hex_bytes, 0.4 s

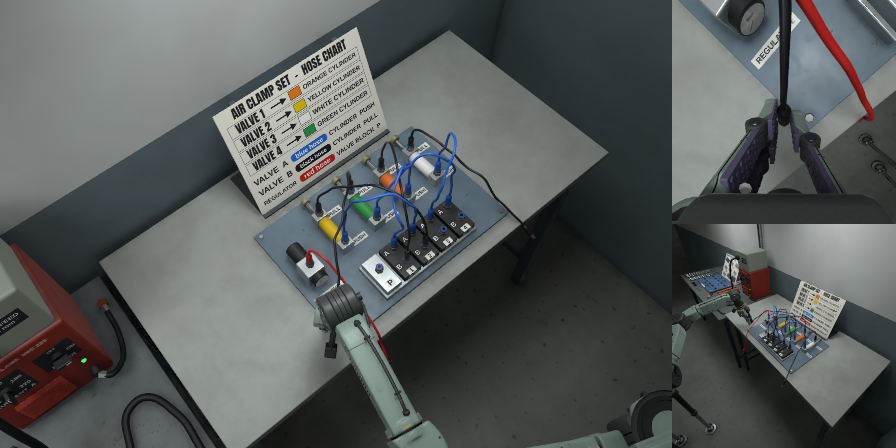R -73 1318 495, -11 96 24, 98 14 -12, 14. Base. Camera 2236, -4 87 49, 100 5 0

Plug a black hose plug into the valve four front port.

9677D13C27E48E77E6FFF800800800
